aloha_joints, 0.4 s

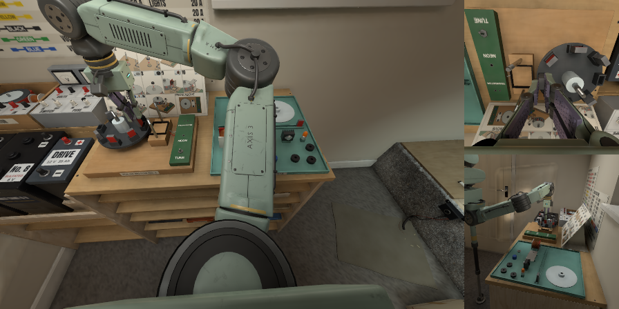R joints 16 113 -79 89 111 -100 76, 671 280 143, 4 0 -100, -2 100 0, 9. Torso joints 565. Base. Head -3 52. Camera 231 -4 468, 62 -4 -78, -6 -100 0
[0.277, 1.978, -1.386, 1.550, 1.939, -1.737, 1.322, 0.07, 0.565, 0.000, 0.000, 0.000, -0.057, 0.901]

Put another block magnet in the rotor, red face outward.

[0.210, 1.948, -1.421, 1.360, 2.009, -1.816, 1.211, 0.00, 0.565, 0.000, 0.000, 0.000, -0.055, 0.899]
